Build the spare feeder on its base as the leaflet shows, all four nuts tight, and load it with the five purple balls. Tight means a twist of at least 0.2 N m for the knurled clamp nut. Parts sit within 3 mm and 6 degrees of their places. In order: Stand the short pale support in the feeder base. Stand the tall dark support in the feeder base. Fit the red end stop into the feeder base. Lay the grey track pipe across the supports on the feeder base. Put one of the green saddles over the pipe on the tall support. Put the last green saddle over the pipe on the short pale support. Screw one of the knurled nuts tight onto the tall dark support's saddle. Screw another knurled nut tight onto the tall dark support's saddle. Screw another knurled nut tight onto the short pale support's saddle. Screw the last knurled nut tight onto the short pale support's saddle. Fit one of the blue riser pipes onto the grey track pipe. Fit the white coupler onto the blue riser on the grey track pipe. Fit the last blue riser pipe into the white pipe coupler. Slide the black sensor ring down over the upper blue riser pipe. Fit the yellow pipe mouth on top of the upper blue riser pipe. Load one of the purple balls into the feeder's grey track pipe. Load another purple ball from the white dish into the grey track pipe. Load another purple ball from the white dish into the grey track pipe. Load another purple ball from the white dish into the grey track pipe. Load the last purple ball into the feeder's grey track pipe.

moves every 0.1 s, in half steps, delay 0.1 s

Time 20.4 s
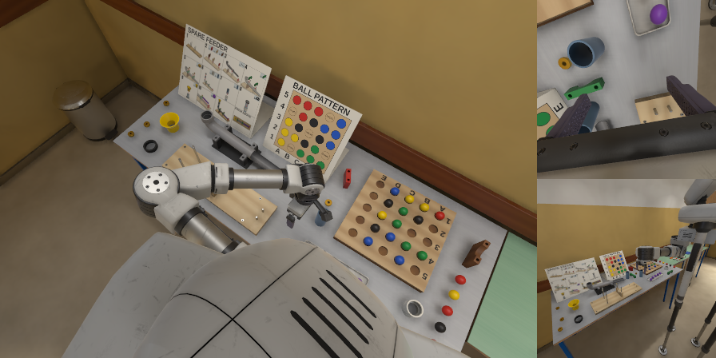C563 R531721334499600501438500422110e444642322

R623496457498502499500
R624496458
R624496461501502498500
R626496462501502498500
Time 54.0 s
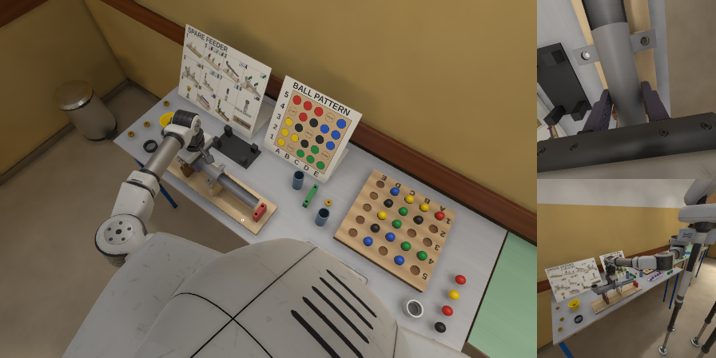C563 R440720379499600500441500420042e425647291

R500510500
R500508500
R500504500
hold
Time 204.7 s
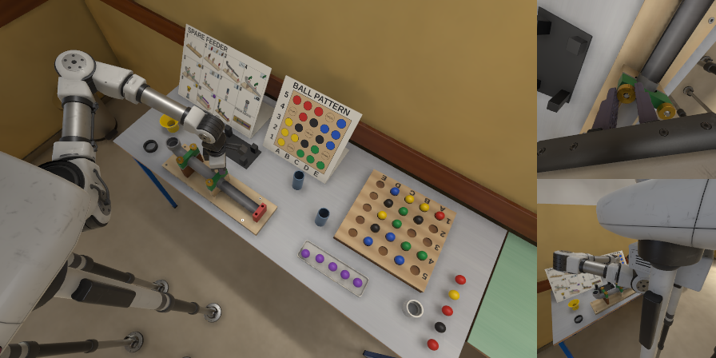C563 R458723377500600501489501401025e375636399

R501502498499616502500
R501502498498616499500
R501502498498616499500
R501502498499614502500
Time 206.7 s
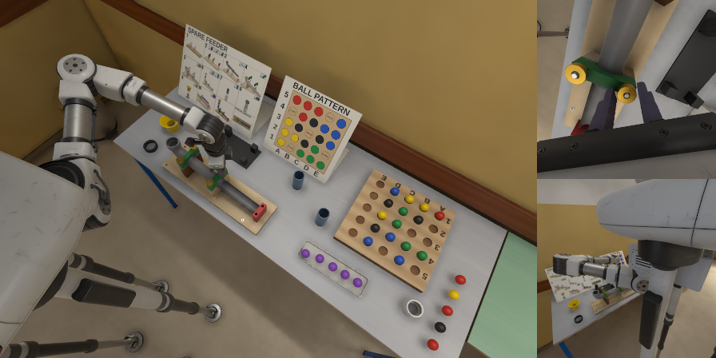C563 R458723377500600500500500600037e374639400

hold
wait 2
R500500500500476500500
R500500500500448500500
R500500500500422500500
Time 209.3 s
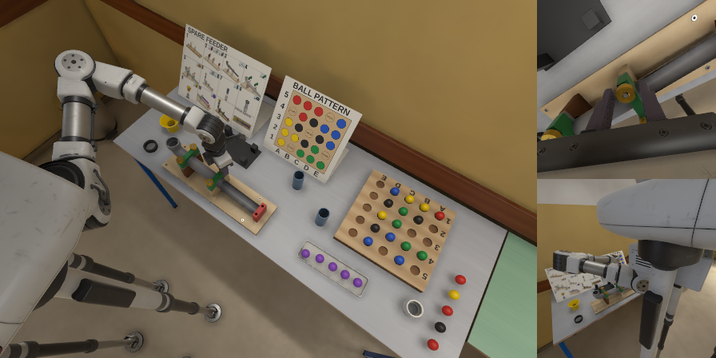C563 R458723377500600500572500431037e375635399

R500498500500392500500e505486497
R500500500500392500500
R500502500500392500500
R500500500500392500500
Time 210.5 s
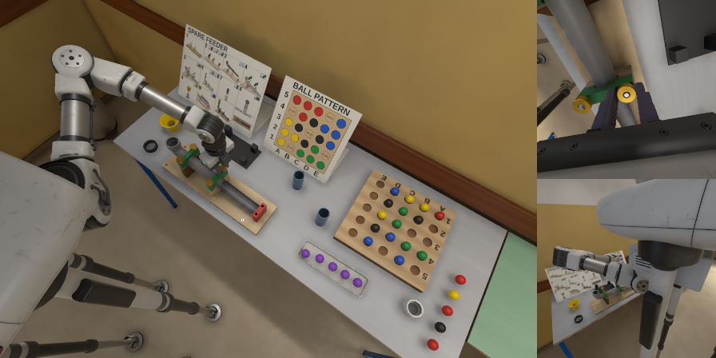C563 R458723377501600500567500574025e376631398

hold
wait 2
R500500500500526500500
R500500500500554500500
R500500500500582500500
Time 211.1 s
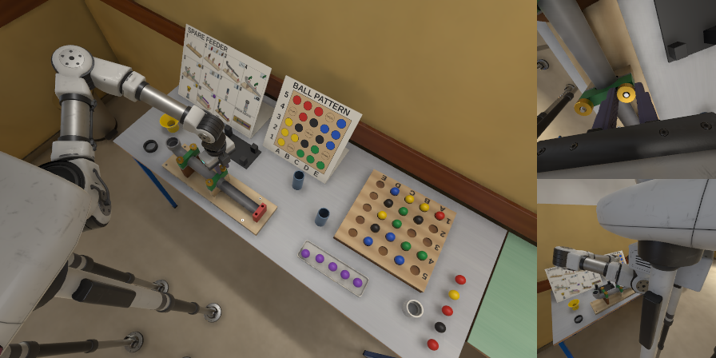C563 R458723377501600500579500561025e376631398

R500500500500602500500
R500500500500612500500
R500500500500614500500
R500500500500616500500
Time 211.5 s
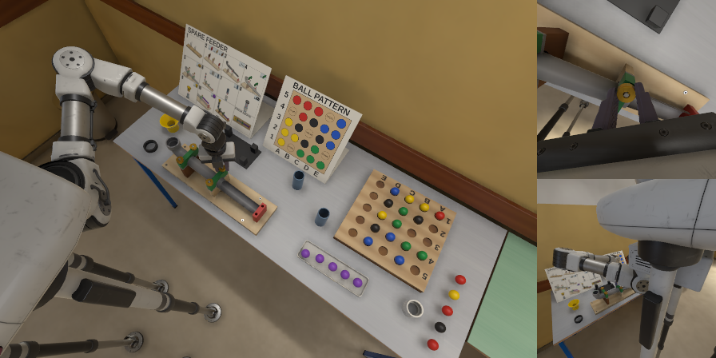C563 R458723377500600500599500488025e376633399

R501500498500616500500
R501500498500614500500
R503500500500614500500
R503500500500616500500e497512503
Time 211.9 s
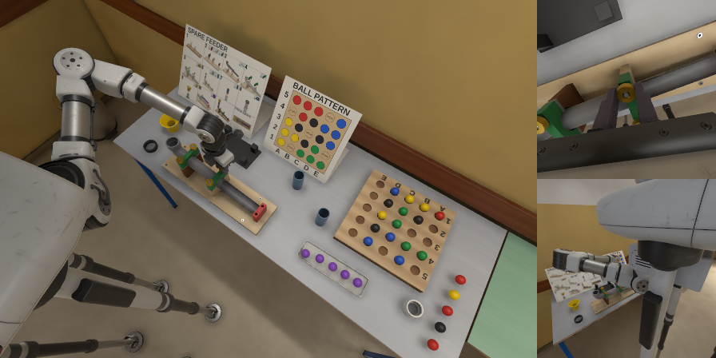C563 R458723377500600500566500425025e376634399

R503500500500616500500
R503500500500614500500
R503500500500614500500
R503500500500614500500
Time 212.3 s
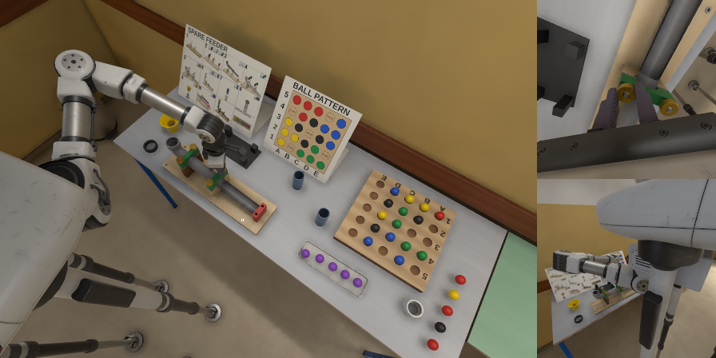C563 R458723377500600500479500402025e375635399

R503500497500616500500
R503500497498616499500
R503500497498616499500
R503500497500614500500e499512502
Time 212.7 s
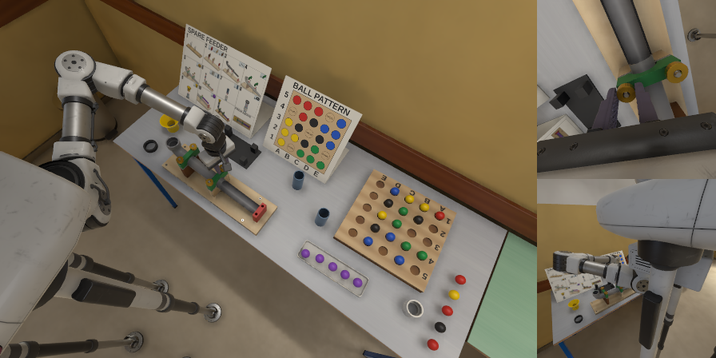C563 R458723377500600500413500450025e375636399

R503500497500614500500
R503500497499614502500
R503500497499616502500
R503500497499616502500
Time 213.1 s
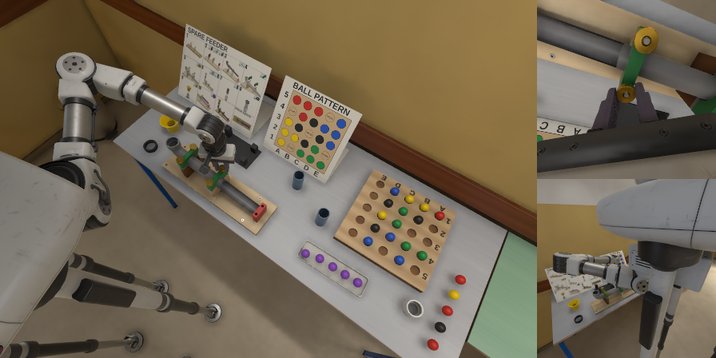C563 R458723377500600501405500530025e375638399

R501500498499616502500
R501500498499614502500
R501500498500610500500
R501500498500594500500
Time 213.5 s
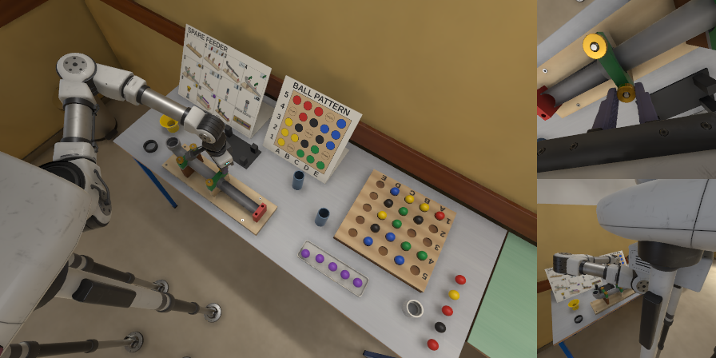C563 R458723377500600500448500586025e375638399

R501500498500574500500
R501500498500550500500
R501500498500532500511
R501500498500518500500
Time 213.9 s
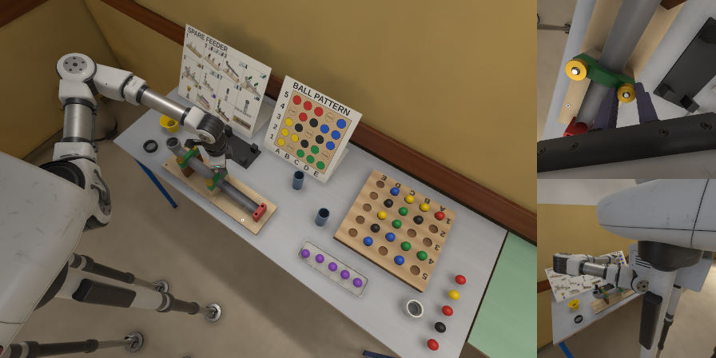C563 R458723377500600501496499600025e375638399

R501500498500508500500
hold
hold
hold
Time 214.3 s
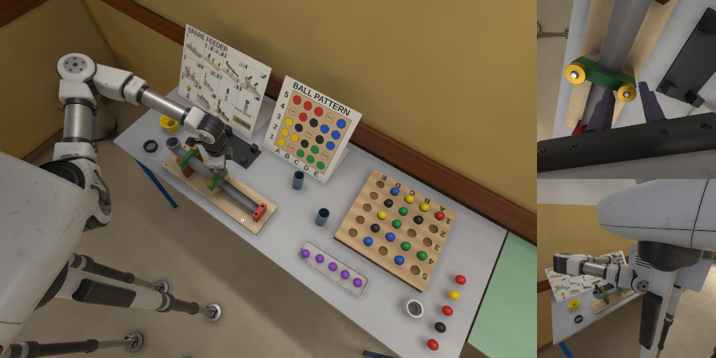C563 R458723377500600500500500600036e375638399

hold
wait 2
R500500500500476500500
R500500500500450500500
R500500500500422500500
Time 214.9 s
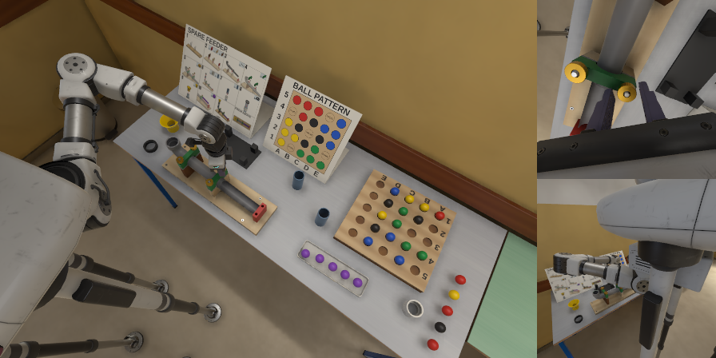C563 R458723377500600501488500599036e375638399

R500500500500404500500
R500500500500394500500
R500500500500392500500
R500500500500392500500
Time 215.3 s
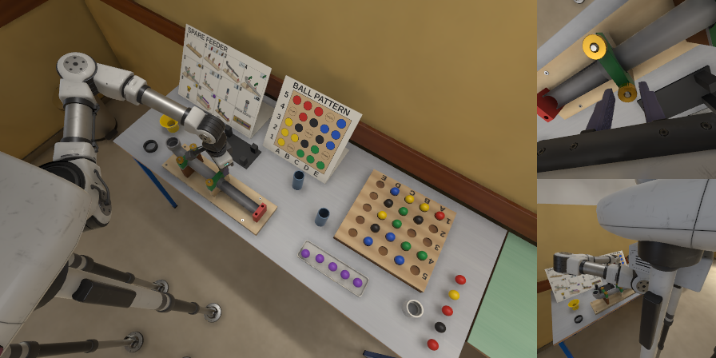C563 R458723377500600500428500569036e375637399

R500500500500392500500e496504502
R500500500500392500500
R500500500501392498500
R500500500501392498500
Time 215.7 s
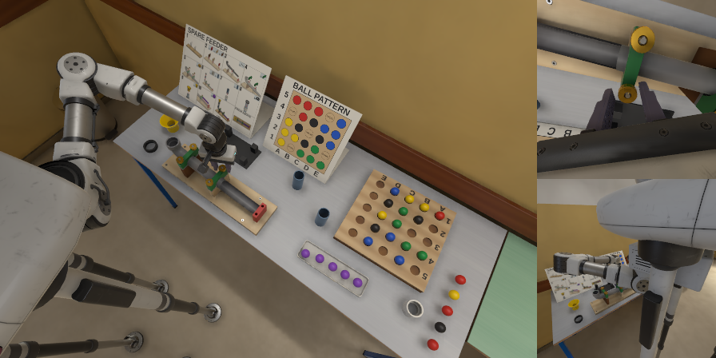C563 R458723377500600500400500498036e375637399

R500500500500392500500
R500500500500392500500
R500500500500392500500
R500500500500392500500
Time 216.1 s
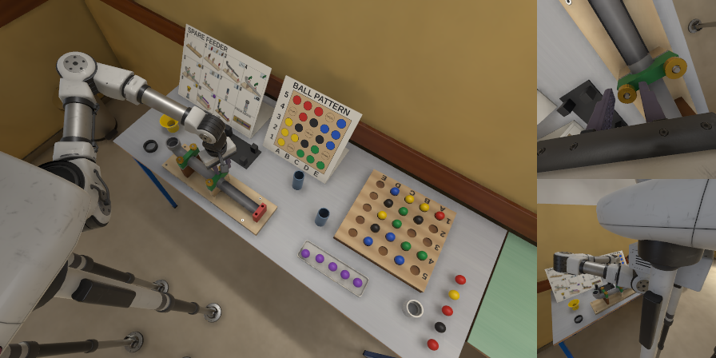C563 R458723377500600500424500435036e375637399

R500500500500392500500
R500500500501392498500
R500500500501392498500
R500500500500392500500
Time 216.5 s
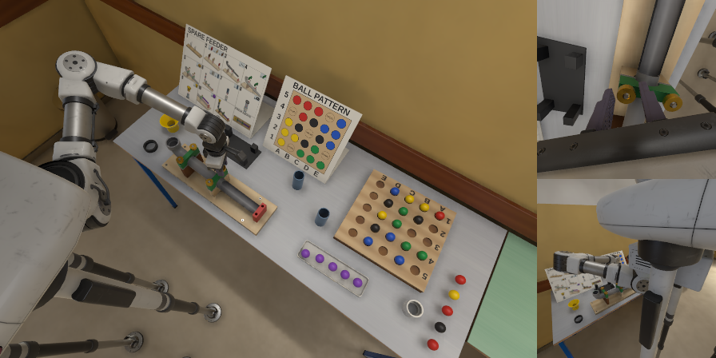C563 R458723377500600500492500400036e376636399

R500500500500392500500
R500500500500392500500
R500500500500392500500
R500500500500392500500
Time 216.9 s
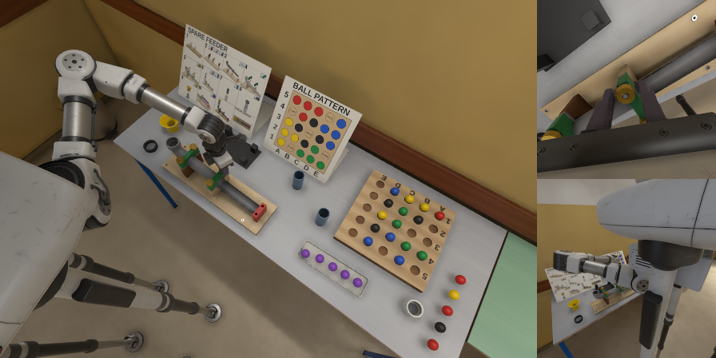C563 R458723377500600500572500430036e376635399

R500500500500392500500
R500500500500392500500
R500500500502392501500
R498500499502392501500
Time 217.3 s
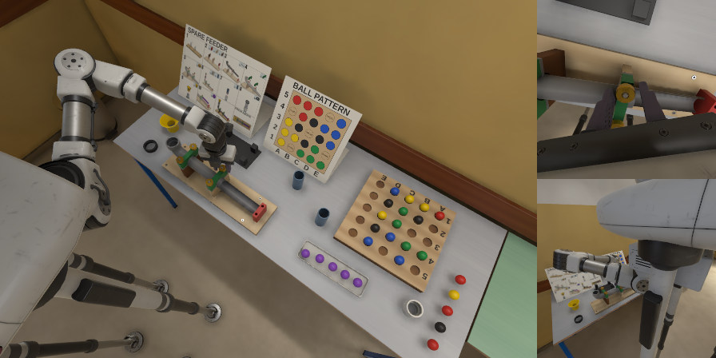C563 R458723377500600500600500502036e376634399

R498500499500396500500
R500500500500412500500
R500500500500432500464
R500500500500460500500
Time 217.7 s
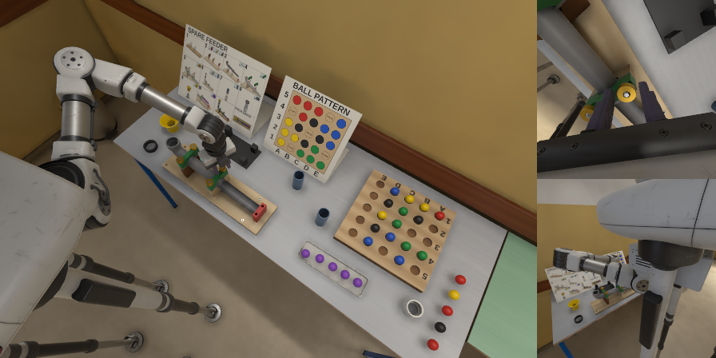C563 R458723377500600500576500565036e377632399

R500500500500484500500
hold
hold
R500500500500500500500
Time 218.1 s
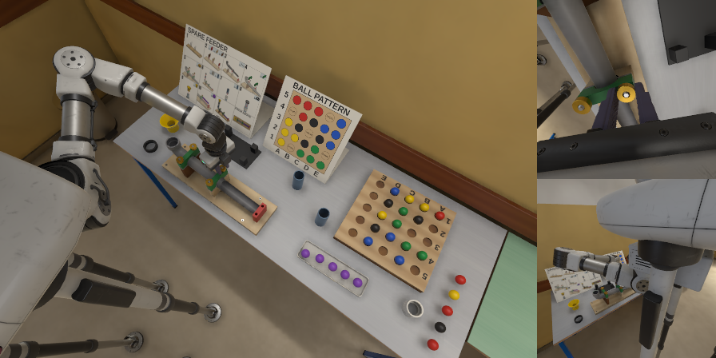C563 R458723377500600500568500574025e377632399

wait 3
R500500500500526500500
R500500500500554500500
R500500500500582500500
R500500500500602500500
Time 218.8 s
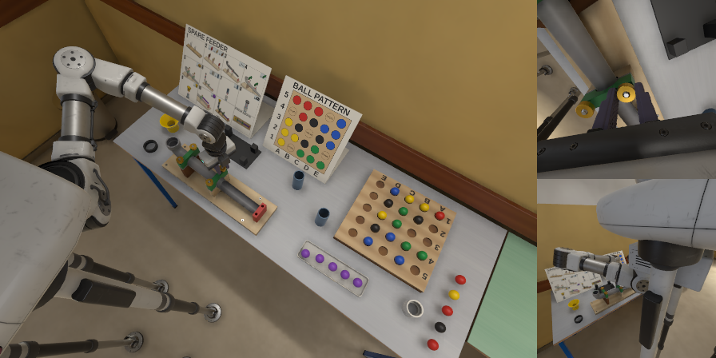C563 R458723377500600500584500554025e376633399

R500500500500612500500
R500500500500614500500
R502500501500614500500
R502500501500616500500
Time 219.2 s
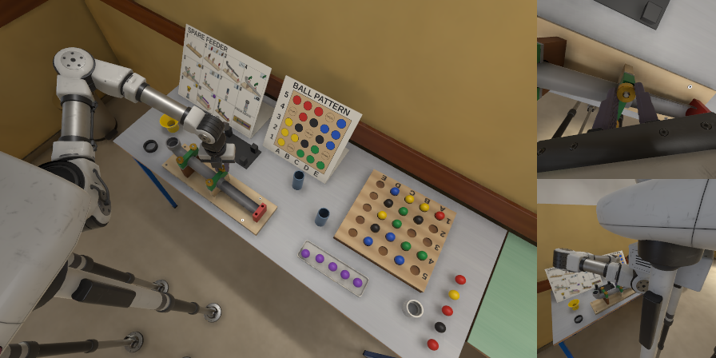C563 R458723377500600500597500477025e376634399

R502500501500616500500
R503500500500614500500
R503500500500614500500e499510502
R503500500500616500500
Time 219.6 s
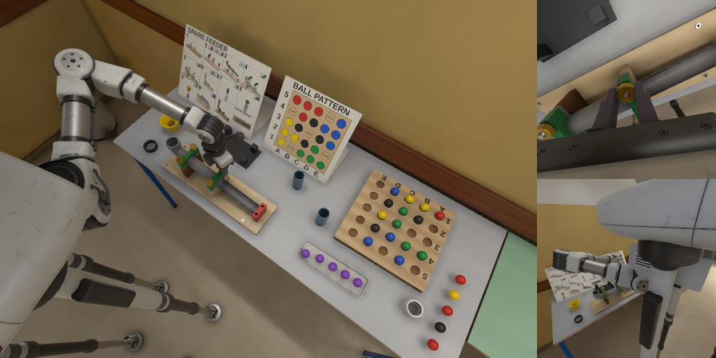C563 R458723377500600500549500413025e375635399

R503500500500616500500
R503500500500614500500
R504500498500614500500
R504500498500616500500
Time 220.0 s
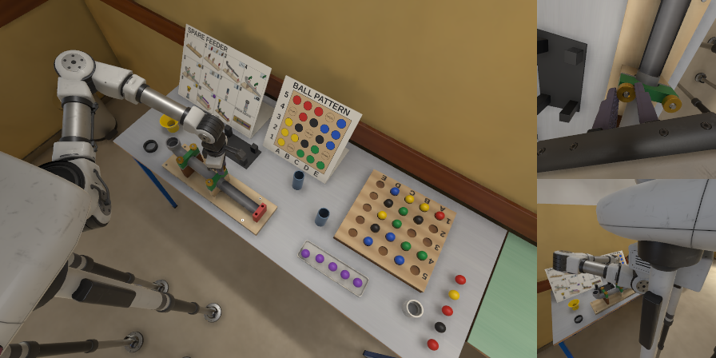C563 R458723377500600500468500405025e375636399

R504500498498616499500
R503500497498614499500
R503500497498614499500e496512502
R503500497499616502500
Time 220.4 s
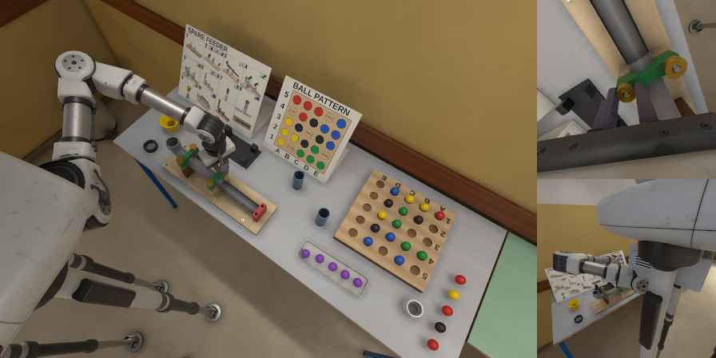C563 R458723377500600500413500450025e375636399

R503500497499616502500
R503500497500614500500
R503500497498614499500
R501500498497616500500
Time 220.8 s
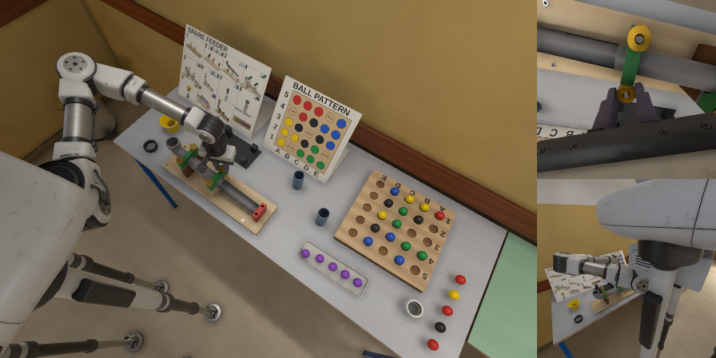C563 R458723377500600501405500531025e375637399

R501500498499616502500
R501500498500612500500
R501500498500594500500e496508502
R501500498500572500500
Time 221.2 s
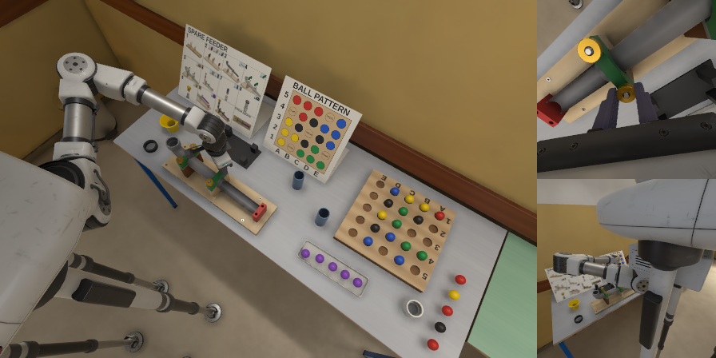C563 R458723377500600500458500591025e375638399

R501500498500548500500
R501500498500530500512
R501500498500518500500
hold
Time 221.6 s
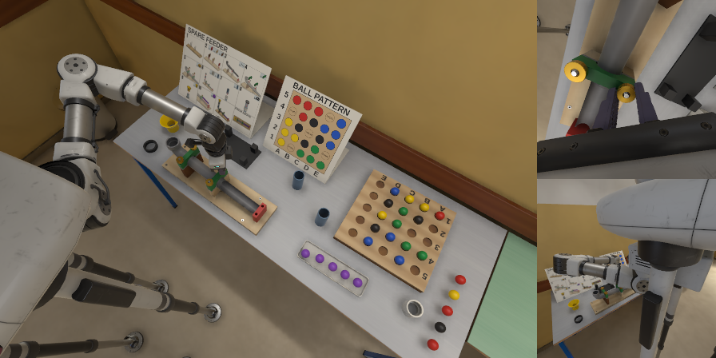C563 R458723377500600500496500600025e375639400

R501500498500502500500
hold
hold
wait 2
R499500502500476500500
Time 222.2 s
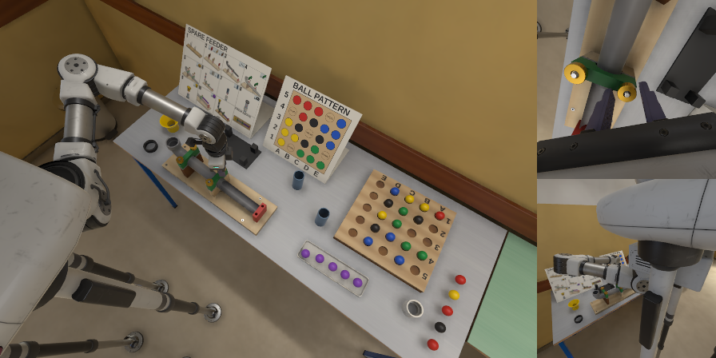C563 R458723377500600500500500600037e375639400

R499500502500448500500
R500500500500420500500
R500500500500400500500
R500500500500390500500
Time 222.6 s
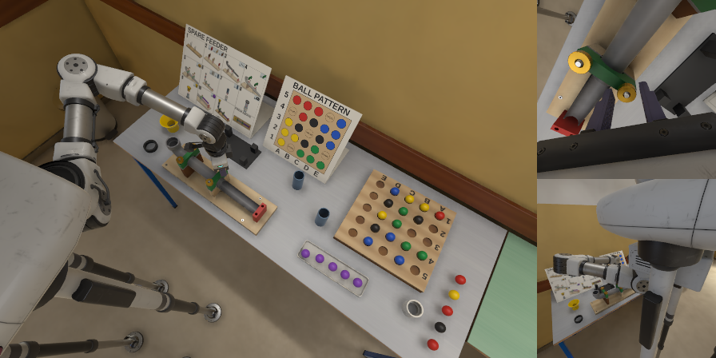C563 R458723377500600500458500591037e375638400

R500500500500388500500
R500500500500388500500
R500500500500388500500
R500500500500388500500
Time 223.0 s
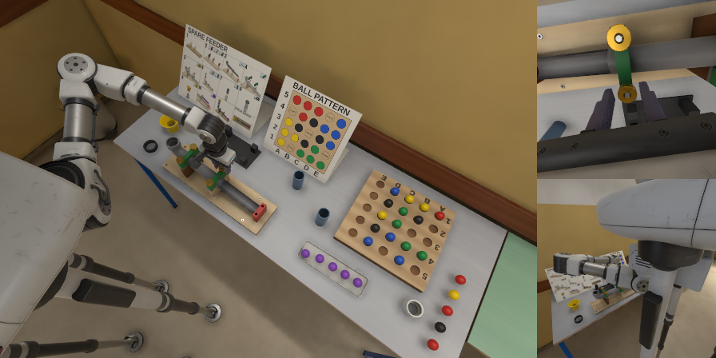C563 R458723377500600500405500533037e375638399

R500500500501388498500
R500500500501388498500
R500500500500388500500
R500500500500388500500
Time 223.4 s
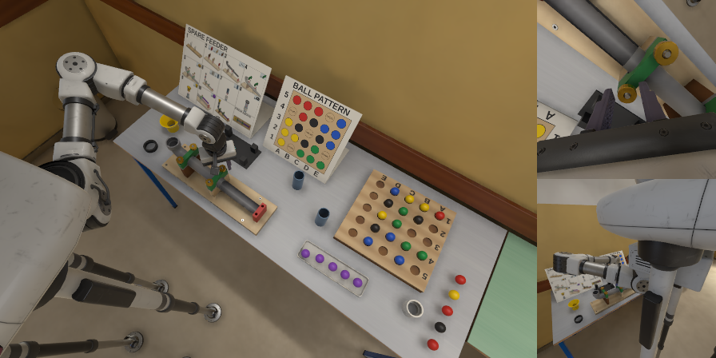C563 R458723377500600500411500454037e375637399

R500500500500388500500
R498500499500390500500
R500500500500390500500
R500500500500388500500
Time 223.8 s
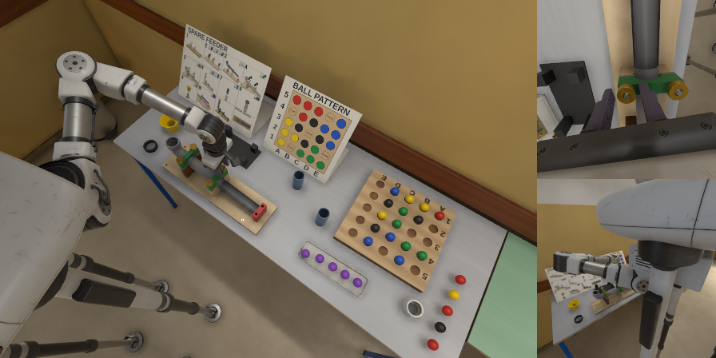C563 R458723377500600500463500407037e375636399

R500500500500388500500
R500500500501388498500
R500500500501388498500
R500498500500388500500
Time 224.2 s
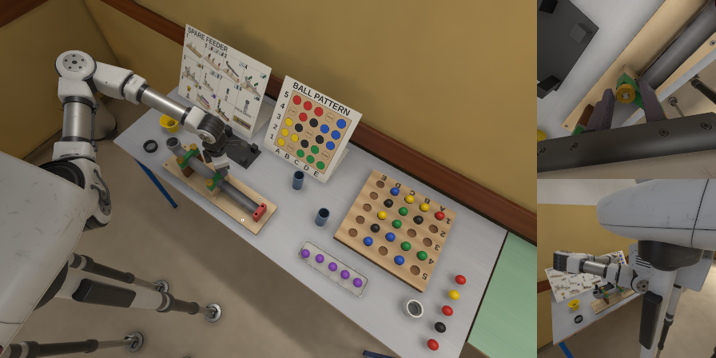C563 R458723377500600500550500414037e375635399

R500500500500392500500
R500500500500408500500
R500500500500430500464
R500500500500460500500
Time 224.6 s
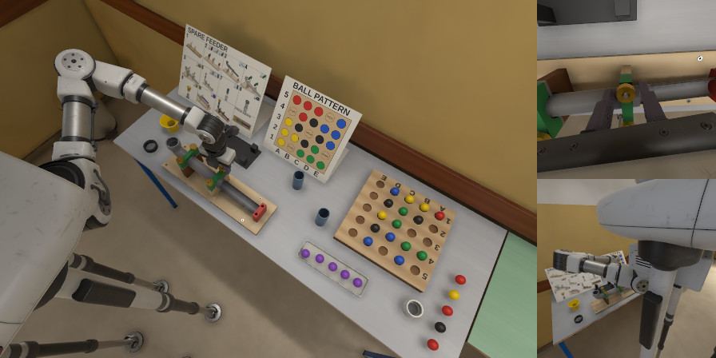C563 R458723377500600500595500468037e376634399

R500500500500484500500
hold
hold
R501500498500500500500
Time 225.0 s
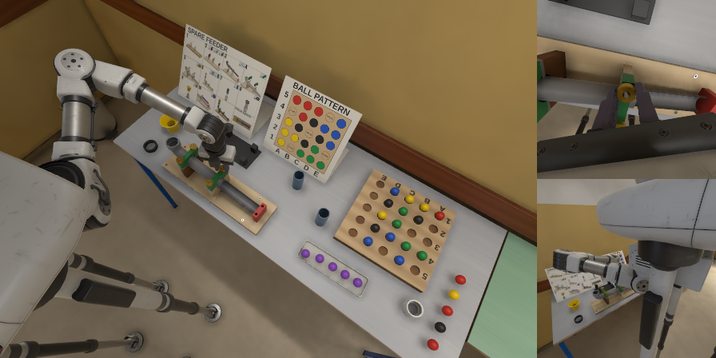C563 R458723377500600500598500480025e376634399

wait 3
R501500498500526500500
R501500498500554500500
R501500498500584500500
R501500498500604500500
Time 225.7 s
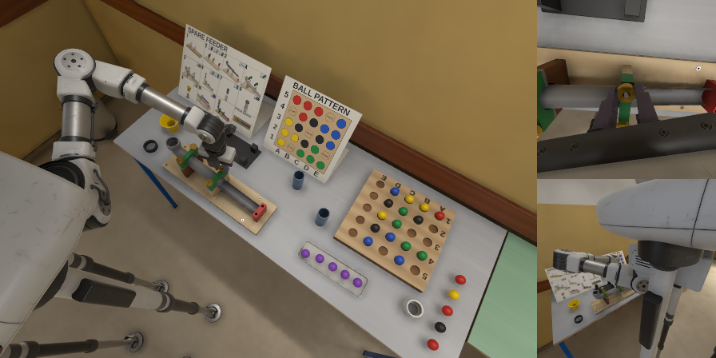C563 R458723377500600500590500456025e376634399

R501500498500614500500
R503500500500616500500
R503500500500616500500
R503500500500616500500
